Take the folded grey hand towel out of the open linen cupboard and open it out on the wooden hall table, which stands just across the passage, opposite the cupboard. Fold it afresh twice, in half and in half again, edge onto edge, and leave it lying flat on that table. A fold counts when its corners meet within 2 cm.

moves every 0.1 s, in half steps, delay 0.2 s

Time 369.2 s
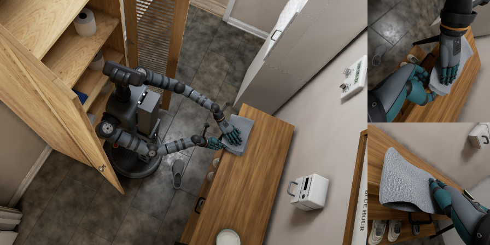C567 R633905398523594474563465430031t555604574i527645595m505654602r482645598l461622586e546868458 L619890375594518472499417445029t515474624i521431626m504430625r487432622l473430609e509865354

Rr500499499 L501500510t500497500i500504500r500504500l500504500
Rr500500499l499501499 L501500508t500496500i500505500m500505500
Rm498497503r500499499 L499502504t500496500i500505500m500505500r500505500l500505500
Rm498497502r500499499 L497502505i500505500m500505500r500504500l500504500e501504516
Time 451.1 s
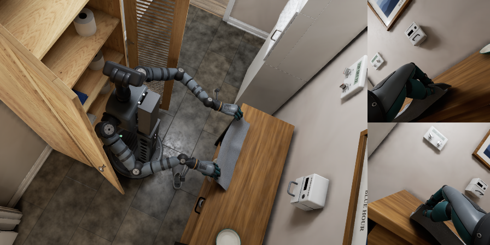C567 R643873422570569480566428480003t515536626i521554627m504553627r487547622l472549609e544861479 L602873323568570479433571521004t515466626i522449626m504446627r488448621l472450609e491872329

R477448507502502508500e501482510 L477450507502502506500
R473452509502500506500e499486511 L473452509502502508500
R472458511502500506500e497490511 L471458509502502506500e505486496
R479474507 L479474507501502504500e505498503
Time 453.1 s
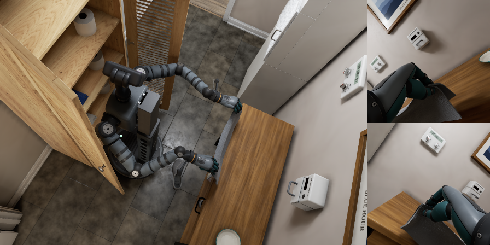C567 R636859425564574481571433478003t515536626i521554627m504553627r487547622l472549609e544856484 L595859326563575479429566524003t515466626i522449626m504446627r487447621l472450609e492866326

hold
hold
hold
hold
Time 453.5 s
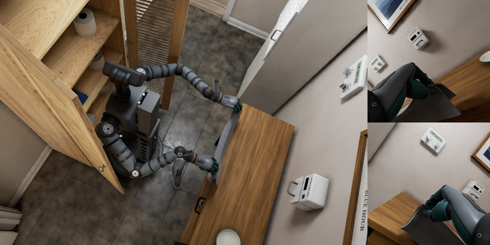C567 R636859425564574481571433478003t515536626i521554627m504553627r487547622l472549609e544856484 L595859326563575479429566524004t515466626i522449626m504446627r487447621l472450609e492866326

hold
hold
hold
hold
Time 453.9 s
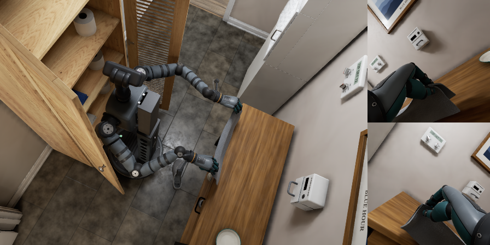C567 R636859425564574481571433478003t515536626i521554627m504553627r487547622l472549609e544856484 L595859326563575479429566524004t515466626i522449626m504446627r487447621l472450609e492866326

hold
R492508515502498512500 L492506513503500510500
R489518531505498522500 L485516526506500519500
R490526528506500523500 L488526527507500521500
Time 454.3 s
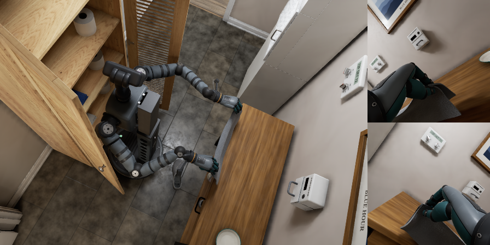C567 R635860426562577482574436478003t515536626i521553627m504553627r487547622l472549609e544856484 L594860327561577479427564524004t515466626i522449626m504446627r487447621l472450609e492866326

R494536519505500522500 L493536517507502521500
R497546509506500519500e503510489 L498546507506502519500
R499552504505500515500 L501552502505500515500
R506548494503500510500 L507550496
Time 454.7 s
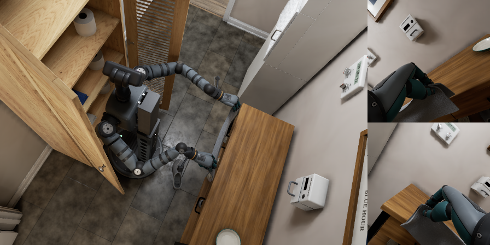C567 R634868432548586486583450476003t515535626i521553626m504553627r487547622l472549609e543856485 L593868332548586483418551528003t515466626i522449626m504447626r487447621l472450609e495865328

R515540487501500502500 L515542487
R526532477498500494500 L525534475501500496500
R534526470499500490500 L534526468497500490500
R537518465498500486500 L537518465496500487500i499507498m500505498
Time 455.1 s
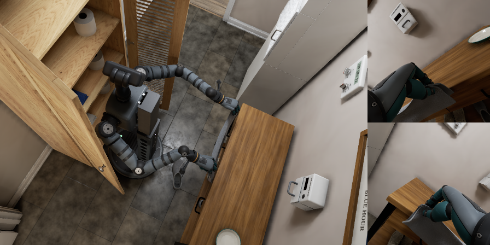C567 R639878428547587486584451475003t515535626i521553626m504553627r487547622l472549609e545859480 L598878328546587484418549528003t515466626i522449626m504447626r487447621l472450609e495867330

R535512465494500483500 L535514465494500483500t501482495r501501500
R533510466494500481500 L533508466493500479500t501481494i499508497
R532508469494500481500 L533508466494500481500t501480493i499510496m500506497
R531508471496500480500 L532508469494500483500t501479493i498512496r500501499
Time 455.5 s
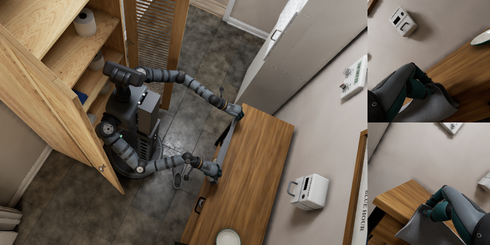C567 R647881421555582483578442477003t515536626i521553626m504553627r487547622l472549609e547862470 L606881321556581481423559526004t515465626i522448626m504447627r488448622l472450609e497868332

R531508473496500482500 L531508471494500481500t501478492i498513495
R530506476494500483500 L527508474494500481500m501507497
R524504477494500483500 L525508479495500485500t502479494i499512496
R510506486 L513504489497500490500t501481494m501507497
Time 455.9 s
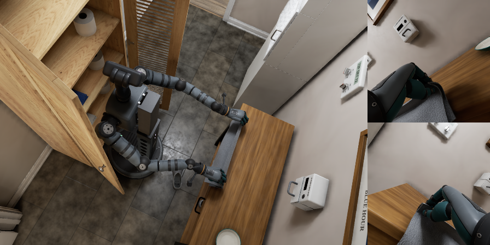C567 R656883414567572480569430480003t515536626i521554627m504554628r487547622l472549609e547865457 L615883314567571477433570523003t515465626i522447626m503446627r488448621l472450609e500868338

Lt501485496i498509497m501505498r500499500
Lt500486496
hold
hold
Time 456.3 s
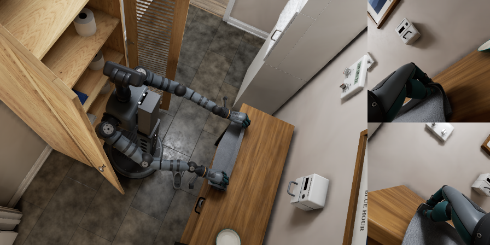C567 R657884413568570479567429481003t515536626i521554627m504554628r487547622l472549609e547865452 L616883314569569477435572522004t515465626i521448626m504446627r488447621l472450609e502868341

hold
hold
R494494502 L494498500
hold
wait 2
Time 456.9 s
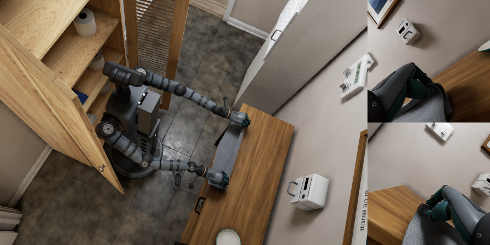C567 R657883413568570479567428481003t515536626i521554627m504554628r487547622l472549609e547865453 L616883313569569477435572522004t515465626i521448626m504446627r488447621l472450609e502868341

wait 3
R496492501501500497500 L496492499506494498500e499482484
R496488501 L495486497511488496500
R494486500e505486503 L494484494513486496500t501485496m500506497
R494484502e506484504 L495486497513486496500t501486496
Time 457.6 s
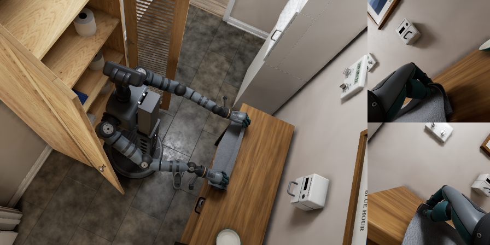C567 R657882413569569480567428480003t515536626i521554627m504554628r487547622l472549609e547865453 L616882313570569483435572522004t515465626i521448626m504446627r488447621l472450609e501866337

Re504490499 L496490499508490498500
hold
L496498501
hold
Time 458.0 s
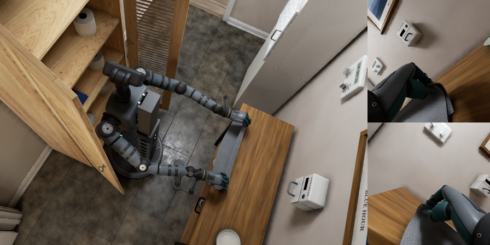C567 R657881413569569480566428480003t515536626i521554627m504554628r487547622l472549609e547863455 L616880313572569492434572522004t515465626i521448626m503446627r488447621l472450609e499863333

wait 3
Rt501519494i499488496m500493496r500501500l500501501
Rt501509496i500497498m500501497r500508500l498507501
Rt500495498i500509499m500510497r500515501l499515501
Rt500488499i500515500m500515499r499520500l500522500
R496498499t500487499i500517499m500514499r501516500l502516500
Ri500512498m500509500r501510499l502508499
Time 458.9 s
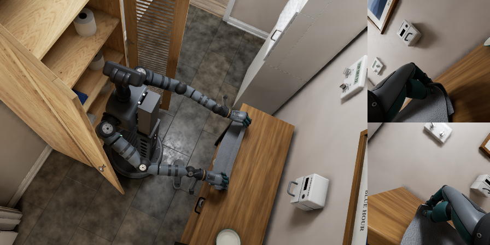C567 R657881413569569480566428480008t515535624i521557627m504559625r487557623l470559610e547863455 L616880313572569492434572522004t515465626i521448626m503446627r488447621l472450609e499863333

Rt500496500i500504499m500503500l501503499
hold
R494494502t500498500i500502500m500503500r500503500l500505500
R495490504i500502500
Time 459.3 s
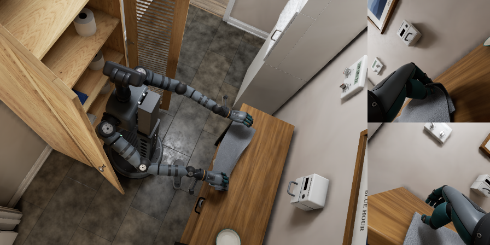C567 R657881413569569480567428480033t515523624i521571625m504570625r488571622l472572609e547863454 L616880313572569492434572522004t515465626i521448626m503446627r488447621l472450609e500863333

R492482507t500497500i500504500m500504500r500504500l500504500
R487474506t500496500i500504500m500503500r500504500l500503500
R480468511t500496500i500504500m500504500r500504500l500504500
R471468516501500502500t500496500i500504500m500504500r500504500l500504500
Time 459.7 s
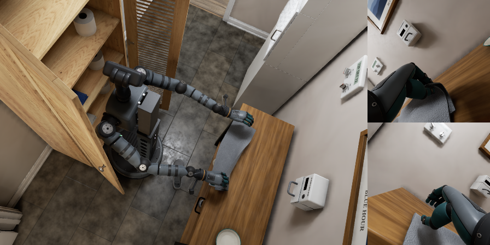C567 R656877414569569480566428480039t515520624i521574625m504574625r488575622l472576609e548863458 L616880313572569492434572522004t515465626i521448626m503446627r488447621l472450609e499863333

R460474519501500504500i500502500
R452480520501500504500m500501500
R455488517501500504500
R473494509
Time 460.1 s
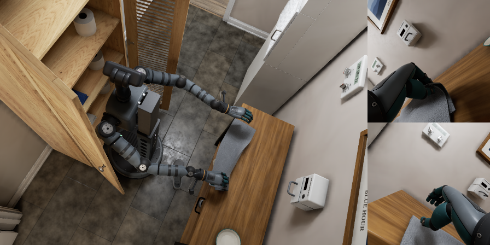C567 R650872418568570480568429480046t515516624i521577625m504578625r488578622l472580609e546863470 L616880313572569492434572522004t515465626i521448626m503446627r488447621l472450609e499863333

hold
hold
hold
hold
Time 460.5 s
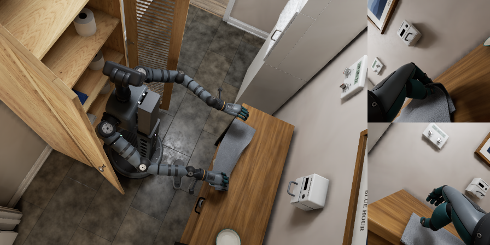C567 R646871419567572481569430480047t515516624i521577625m504578625r488578622l472580609e546863473 L616881313572569492434572522004t515465626i521448626m503446627r488447621l472450609e500863333

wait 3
R499500498 Lt501487496i500507497m501505497r500499500l500499500
Lt501495498i500499500m501498499r500494501l499493501
R497498499 Lt500505498i500488500m501488499r500491500l498484501
Lt500510498i500482500r500488500l500481500
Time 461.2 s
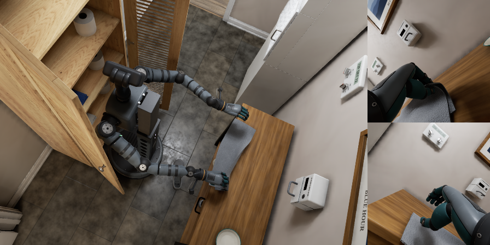C567 R646871419567572481569430480047t515516624i521577625m504578625r488578622l472580609e546863473 L616880313572569492434572522004t515466626i521448626m503446627r488446621l472449609e500863333

Lt500511498i500482498m500486498l501486499
Li500489498m500492499r500491500l501492499
Lt500503500i500496499m500496499l501496499
Lm500499501
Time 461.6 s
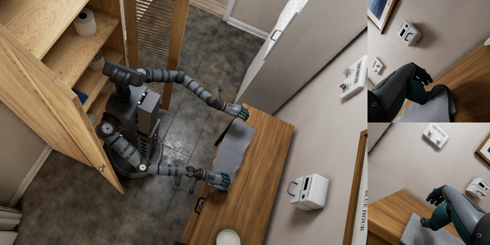C567 R646871419567571481569430480047t515516624i521577625m504578625r488578622l472580609e546863473 L616880313572569492434572522031t515476624i521430625m504431625r488433621l472429609e500863333

L494496500t500502501i500498501m500498501r500496500l501496500
L492492501496502501500e501504504
L490486501494504502500t500505500i500496500m500495500r500495500l500495500e501506504
L485478505492506502500i500497500
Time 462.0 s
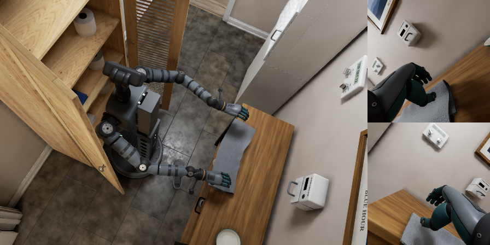C567 R646871419567572481569430480047t515516624i521577625m504578625r488578622l472580609e546863473 L615880313572569491434572522035t515478625i521428625m504428626r488428621l473425609e499864333

L477472506490508503500
L469476508491506505500t500503500i500497500m500497500r500497500l500497500
L462482512494504506500
L459490515495504504500
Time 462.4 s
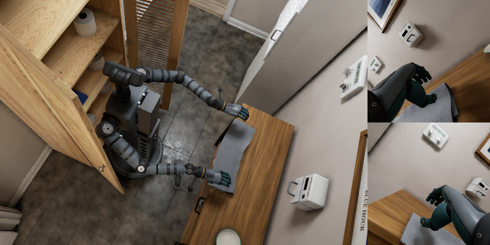C567 R646871419567572481569430480047t515516624i521577625m504578625r488578622l472580609e546863473 L612875314570570484433572521042t514482624i521425625m504424626r488424621l472422609e496865330

L463496514496504501500
L479498507498504501500
hold
hold
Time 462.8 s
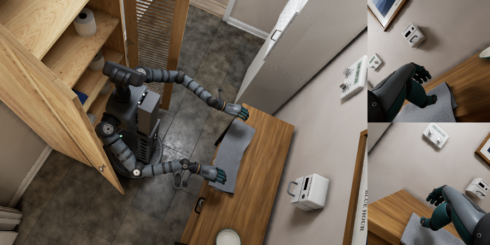C567 R646871419567571481569430480047t515516624i521577625m504578625r488578622l472580609e546863473 L604873317568571479432571520046t514484624i521423625m504422626r488422621l473420609e491868327

hold
hold
R473508469499504498500 L490506508500504500500
R451518438499508496500 L482514514501506497500
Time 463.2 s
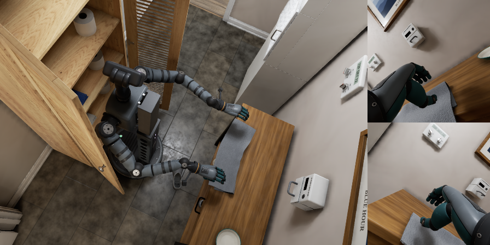C567 R646871419567571481569430480047t515516624i521577625m504578625r488578622l472580609e546863473 L604873317567571479432571520046t514484624i521423625m504422626r488422621l473420609e492868327

R444524430499508496500 L480518517501508497500
R447524433498508494500 L482518514499508498500
R447526433498508494500 L480522515499508496500
R449528434499506496500 L480524515499506496500
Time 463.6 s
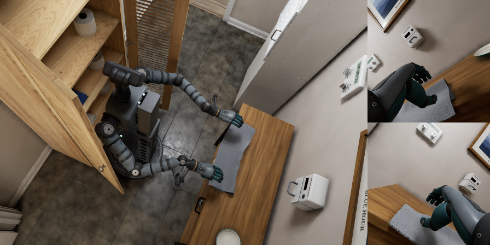C567 R634876403568569475564427476047t515516624i521577625m504578625r488578622l472580609e543870469 L600878320567570474435572525046t514484624i521423625m504422626r488422621l473420609e490873329

R449530434499506496500 L478528516499504496500
R451532438498508494500 L477530514498504494500
R457532445498508494500 L482532510498504494500
R465534450498506494500 L488532508499504496500
